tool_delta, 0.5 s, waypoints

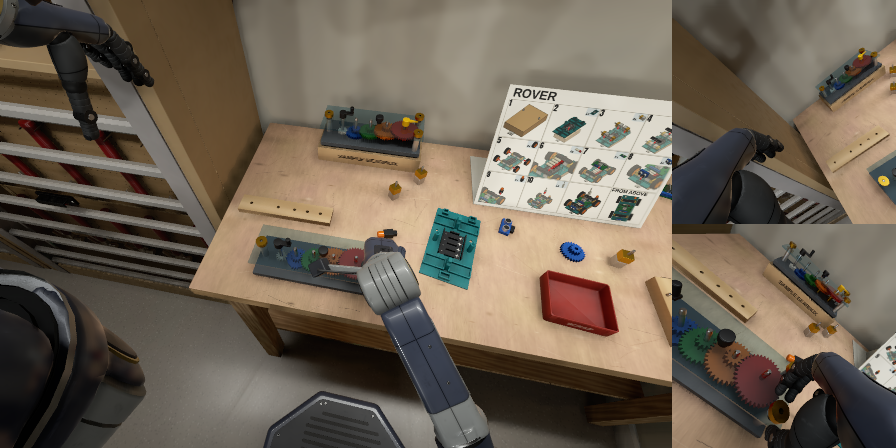R 72 601 292, 0 100 0, 15 0 99, 33, tips 15 23 124, 24 71 125, 6 71 125, -10 41 66, -22 39 59. L -287 251 371, 0 100 0, -21 0 -98, 96, tips 15 12 123, 21 -106 124, 4 -106 125, -13 -107 122, -28 -104 102. Base. Head 12 55. Camera 685, 0 82 57, 100 0 0

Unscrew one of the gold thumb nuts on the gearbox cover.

R500501501500500616499t500499500i500500500m500500500r500500500l500500500 L500500500 B500500500 E500500
